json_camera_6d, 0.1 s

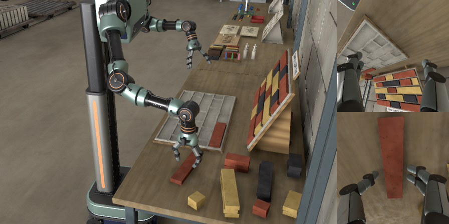R 78 204 1478, 0 88 48, 89 22 -41, 62, tips 0 -40 145, 12 39 146, -12 39 146. L 188 -289 2115, 27 96 1, 85 -25 46, 126, tips 0 75 145, 12 -74 147, -12 -74 147. Base. Camera 1791, 0 -88 -48
{"right": {"position": [0.078, 0.204, 1.478], "rotation": [0.463, -0.423, 0.779, 0.886, 0.225, -0.405], "gripper": 0.062, "thumb": [0.000, -0.040, 0.145], "index": [0.012, 0.039, 0.146], "middle": [-0.012, 0.039, 0.146]}, "left": {"position": [0.188, -0.289, 2.115], "rotation": [-0.448, 0.120, 0.886, 0.851, -0.247, 0.464], "gripper": 0.126, "thumb": [0.000, 0.075, 0.145], "index": [0.012, -0.074, 0.147], "middle": [-0.012, -0.074, 0.147]}, "base": [0.000, 0.000, 0.000]}

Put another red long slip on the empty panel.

{"right": {"position": [0.078, 0.219, 1.486], "rotation": [0.464, -0.422, 0.779, 0.886, 0.223, -0.406], "gripper": 0.063, "thumb": [0.000, -0.041, 0.145], "index": [0.012, 0.040, 0.146], "middle": [-0.012, 0.040, 0.146]}, "left": {"position": [0.188, -0.289, 2.115], "rotation": [-0.448, 0.121, 0.886, 0.851, -0.246, 0.464], "gripper": 0.126, "thumb": [0.000, 0.075, 0.145], "index": [0.012, -0.074, 0.147], "middle": [-0.012, -0.074, 0.147]}, "base": [0.000, 0.000, 0.000]}
